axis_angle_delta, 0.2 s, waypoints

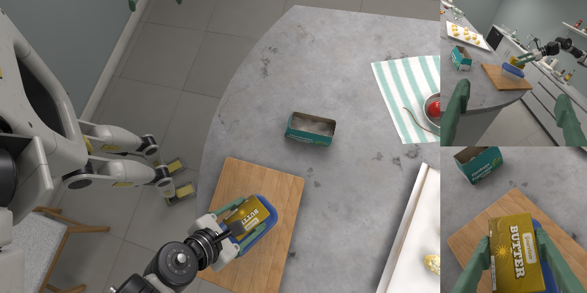R 372 -512 153, 62 12 -78, 19 -98 1, 61. L 433 107 279, 0 -99 -12, -93 -4 38, 124. Camera 382 -550 786, 2 34 -94, 88 -45 -15

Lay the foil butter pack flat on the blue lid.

right position: -1.1 -1.0 -1.9; rotation: 0.05 0.05 1.00 1.9; gripper: 5.4
left position: 0.0 0.0 -0.1; rotation: 0.40 0.69 -0.60 0.1
